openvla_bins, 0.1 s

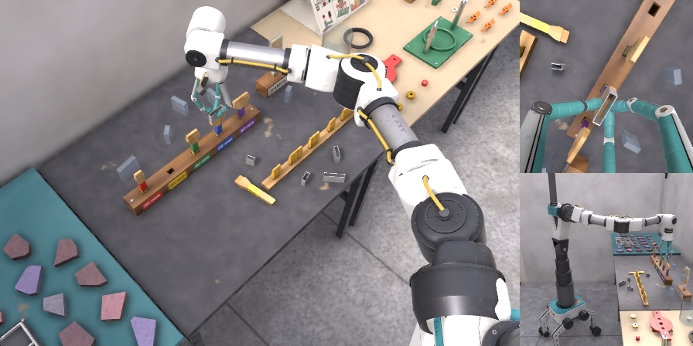R -123 -172 1342, 0 55 84, -71 -59 38, 6, tips 0 -12 199, 5 7 197, -4 7 197. Base. Camera 1188, 0 -54 -84

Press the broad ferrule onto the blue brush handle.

128 125 125 128 128 128 21 128 128 128 128 128 128 128 128 128 128 128 128
